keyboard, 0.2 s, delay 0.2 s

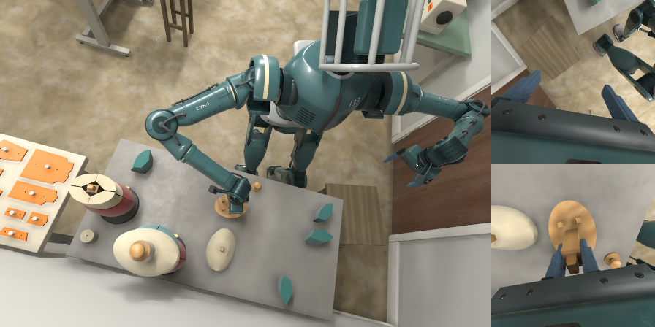R 99 995 202, 0 100 0, -2 0 100, 24. L 676 791 291, 0 100 0, -62 0 79, 106. Base. Camera 1835, 14 93 34, 99 -15 0

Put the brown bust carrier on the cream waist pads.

R> a40 r36 s1 e1 x14
